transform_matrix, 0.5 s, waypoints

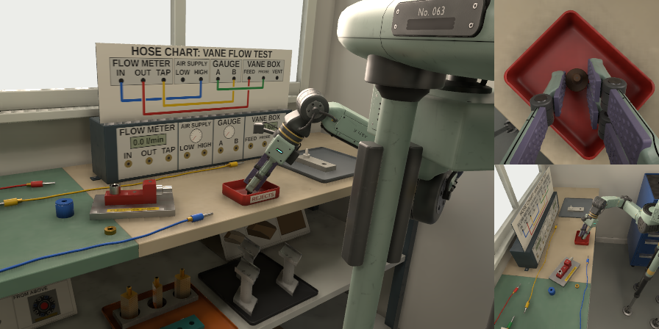R 593 178 38, 21 48 -85, 92 -40 0, 21. Base. Camera -348 444 392, 92 -24 -30, -24 -97 5
matrix: 0.340 0.917 0.208 0.593 0.783 -0.398 0.478 0.178 0.521 0.000 -0.853 0.038; gripper: 0.021
base: 0.000 0.000 0.000

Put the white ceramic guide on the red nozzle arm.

matrix: 0.341 0.917 0.206 0.593 0.785 -0.398 0.475 0.177 0.517 0.000 -0.856 0.038; gripper: 0.034
